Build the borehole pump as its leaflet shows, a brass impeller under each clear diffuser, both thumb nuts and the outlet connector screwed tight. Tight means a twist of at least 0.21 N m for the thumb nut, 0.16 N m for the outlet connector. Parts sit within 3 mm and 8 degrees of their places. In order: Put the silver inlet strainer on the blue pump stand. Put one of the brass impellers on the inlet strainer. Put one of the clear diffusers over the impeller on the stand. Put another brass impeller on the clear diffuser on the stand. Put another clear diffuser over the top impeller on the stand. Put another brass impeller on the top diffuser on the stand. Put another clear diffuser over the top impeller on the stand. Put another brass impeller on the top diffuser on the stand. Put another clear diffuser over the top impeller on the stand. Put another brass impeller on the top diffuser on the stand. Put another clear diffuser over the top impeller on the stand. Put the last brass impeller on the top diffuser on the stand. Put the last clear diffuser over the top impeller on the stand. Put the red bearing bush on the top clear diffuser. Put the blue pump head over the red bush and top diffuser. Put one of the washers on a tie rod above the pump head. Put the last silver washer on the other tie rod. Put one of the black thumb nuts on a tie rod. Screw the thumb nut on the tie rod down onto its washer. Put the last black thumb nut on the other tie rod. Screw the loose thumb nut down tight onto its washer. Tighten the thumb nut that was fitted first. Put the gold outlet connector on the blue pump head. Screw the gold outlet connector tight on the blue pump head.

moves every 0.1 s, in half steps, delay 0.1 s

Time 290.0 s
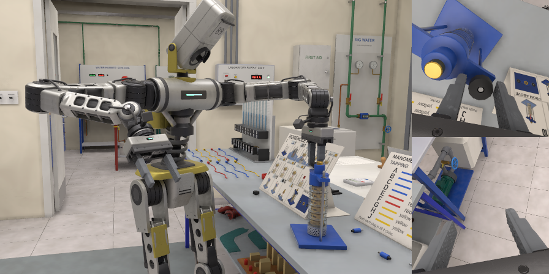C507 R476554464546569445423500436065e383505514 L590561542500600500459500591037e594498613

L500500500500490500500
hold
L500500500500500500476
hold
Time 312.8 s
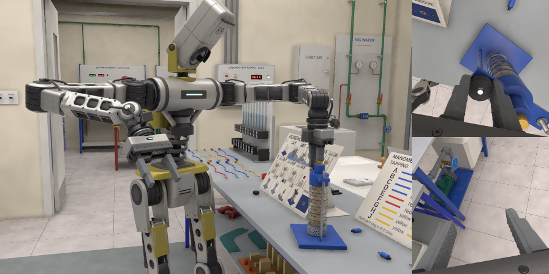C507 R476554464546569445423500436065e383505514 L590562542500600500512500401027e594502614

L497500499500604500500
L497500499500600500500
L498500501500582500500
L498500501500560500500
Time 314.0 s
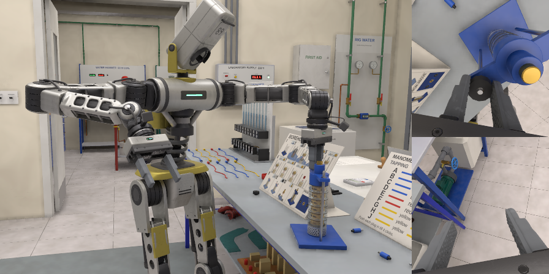C507 R476554464546569445423500436065e383505514 L590562542500600500426500433041e594502614

hold
L502498499
L500488500
L499476503
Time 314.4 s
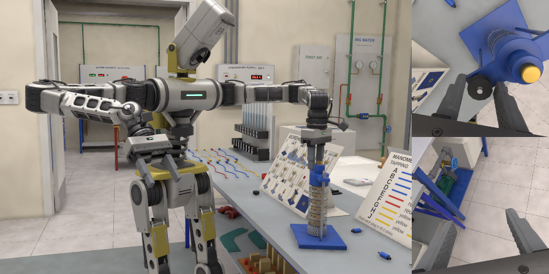C507 R476554464546569445423500436065e383505514 L590562542500600500426500433037e594502614

L499472512500496500500e503482510
L498476521500490500500e506482524
L495500543500482500500e510494542
L492526563500474500500
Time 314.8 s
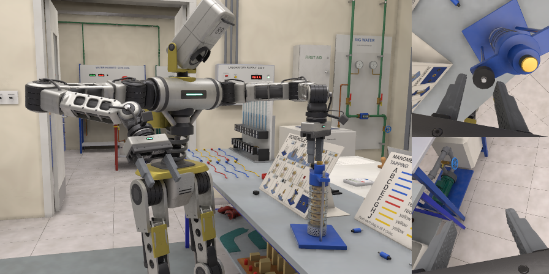C507 R476555464546569445423500436065e383505514 L590557545500600500429500429037e595499619

L489540575500468500500
L487550585501466502516
L488550587501464502500
L488550587501464502500
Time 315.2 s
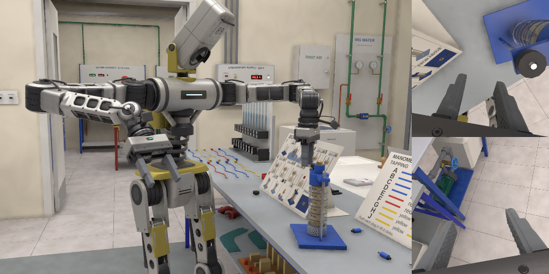C507 R476554464546569445423500436065e383505514 L587566562500600499448500414051e597503636

L487548585500464500500
L487548585500464500500
L487550585500466500500
L487550585500466500500
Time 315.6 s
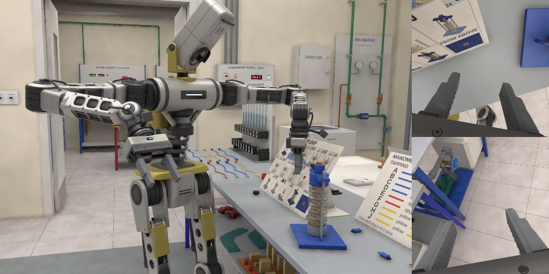C507 R476554464546569445423500436065e383505514 L585577581500600499474499403053e595507653

L487548585503464501500
L488548587503464501500
L485548589500464500500
L480546589500466500500
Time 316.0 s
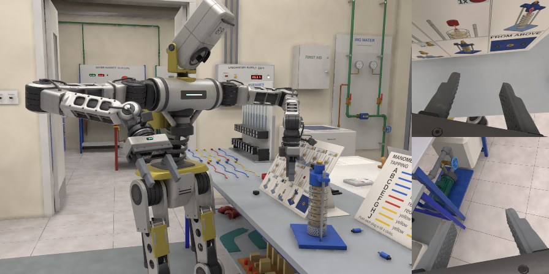C507 R476554464546569445423500436065e383505514 L582587600500600500501500400053e589509670

L474544590500468500500
L467540589500470500500
L460536588500474500500
L453532587500478500500
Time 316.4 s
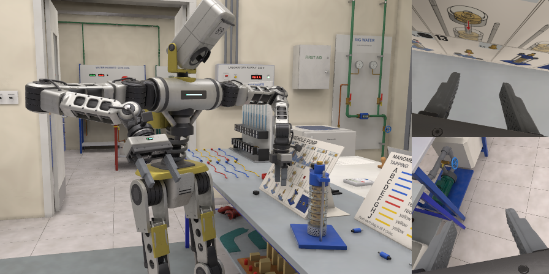C507 R476554464546569445423500436065e383505514 L575597620500600500525500403053e580506684

L448528587500480500500e452480551
L446526584501480502500e450482548
L449524576500482500500e462472535
L453522571500484500500e477468516
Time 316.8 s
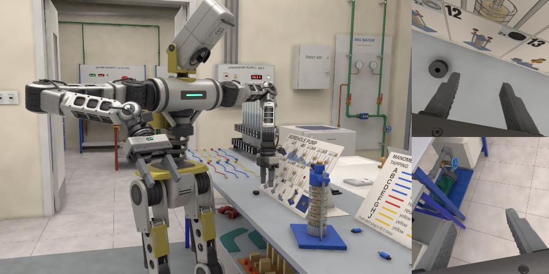C507 R476554464546569445423500436065e383505514 L564603638500600500540500408053e570500693

L467516553501488502500e491474505
L480508531
L491504514500498500500
hold
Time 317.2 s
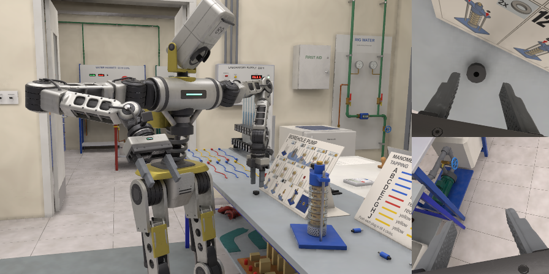C507 R476554464546569445423500436065e383504514 L558606648500600500546500411053e568496694

hold
L500500500
L500502500
L501514502
L501528502502498499500e529516478
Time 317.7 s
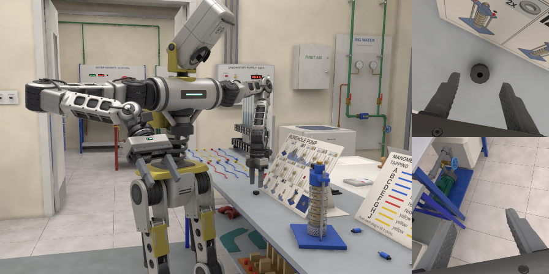C507 R476554464546569445423500436065e383504514 L558607648500600500546500411053e569497694

L500538500e540524468
L500540500e535526468
L501530502
L498518501
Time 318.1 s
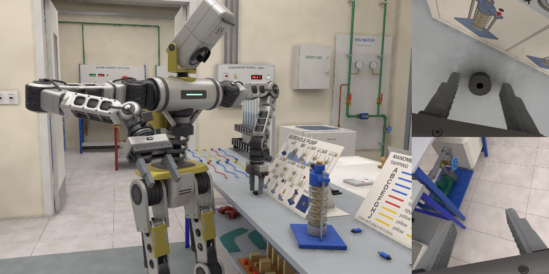C507 R476554464546569445423500436065e383505514 L558615648500600500547500412053e576502688

hold
L500502500
hold
L500500500500500500460
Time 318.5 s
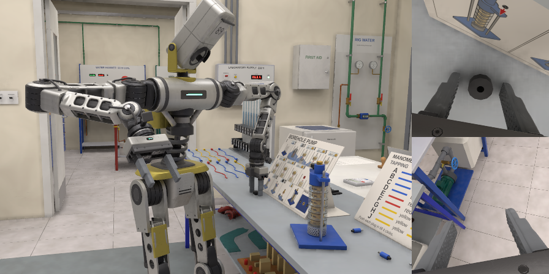C507 R476554464546569445423500436065e383505514 L558616648500600500547500412053e577503687

hold
hold
hold
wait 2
L500486500
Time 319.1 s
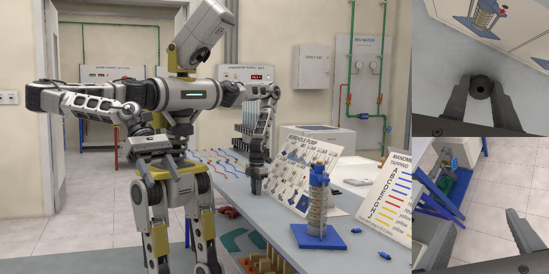C507 R476554464546569445423500436065e383505514 L558616648500600500547500412028e577503687

L504470498
L508454485499494503500
L514446466498488505500
L525450440495480507500
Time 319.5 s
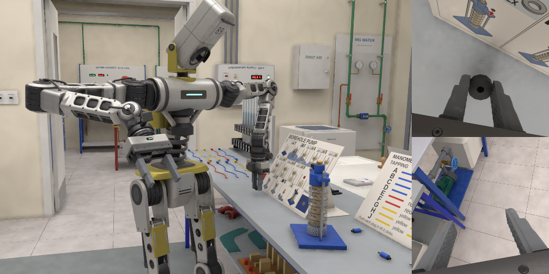C507 R476554464546569445423500436065e383505514 L559607645499600500551500414028e573498691

L534458417495474507500
L534460404496470506500
L530460401499468503500
L524458402501466497500
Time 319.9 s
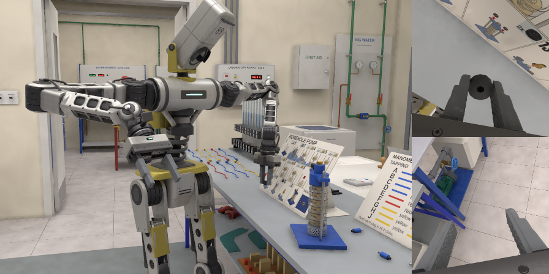C507 R476554464546569445423500436065e383505514 L566597625495600496568501427028e577502687

L520456402504466495500
L515454402506466495500
L513454403508466494500
L512452404508466494500e549524398
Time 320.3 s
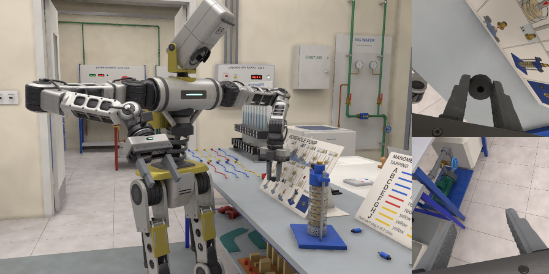C507 R476554464546569445423500436065e383505514 L570587604500600500585501447028e588511671

L512450404509466495500e542516389
L512448406509468495500
L511446407507468496500
L512444406505466497500
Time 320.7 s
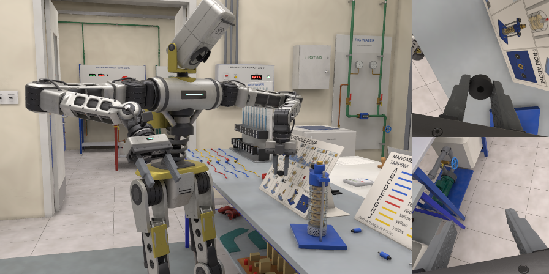C507 R476554464546569445423500436065e383505514 L573576583502600507595500470028e596514647

L512444406504466498500
L512444409504468498500
L512444409503468501500
L512442409503466501500e490472411
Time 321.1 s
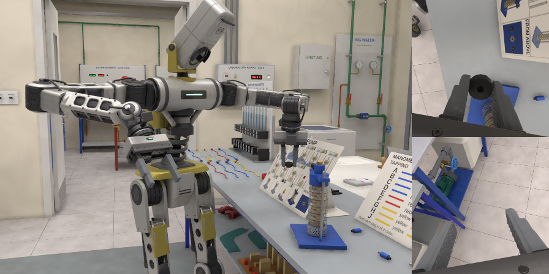C507 R476554464546569445423500436065e383505514 L575563563500599511600501495028e596511626

L513442408502466499500
L514444405499468498500
L516448404499468498500
L520456402499466498500
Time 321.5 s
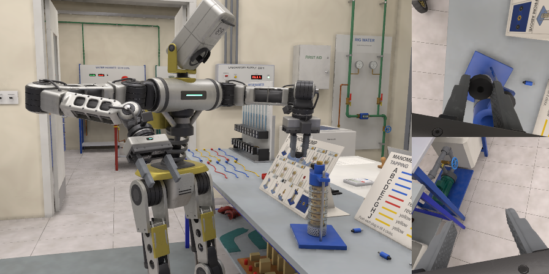C507 R476554464546569445423500436065e383505514 L578551542497599512598500520028e591505607

L523464400497466499500
L530482401494468496500
L537504405490472494500
L540526416487476493500
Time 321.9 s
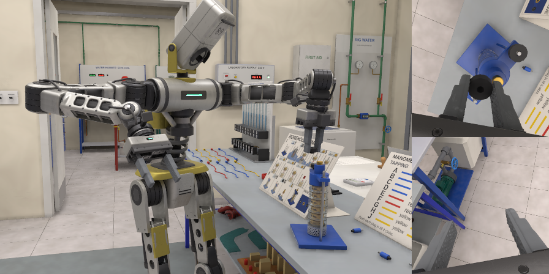C507 R476554464546569445423500436065e383505514 L584547521496600508590500543028e580502588

L542542429487482493500
L535540450490488494500
L523526470493492495500
L513514486
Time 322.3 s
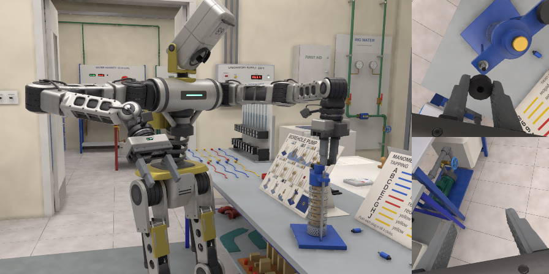C507 R476554464546569445423500436065e383505514 L591554510499600501585501553028e570503578

L506506495
L502502499499500498500
hold
hold
